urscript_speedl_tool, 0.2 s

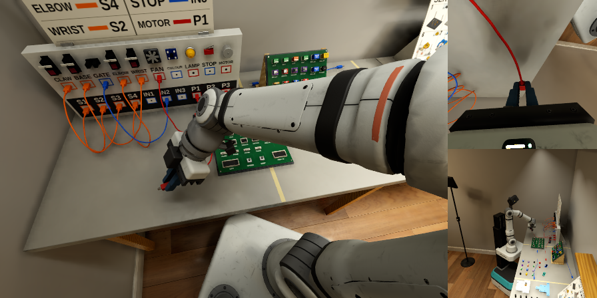R -131 410 179, -55 79 -26, 42 0 -91, 12. Base. Head 21 56. Camera 498, 0 83 56, 100 0 0

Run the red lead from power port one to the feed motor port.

speedl(in_tool([-0.051, -0.068, -0.186, 0.43, 0.02, 0.57]), a=5)
rq_move(255)
set_base([0.000, 0.000, 0.00])
set_head([0.00, 0.00])
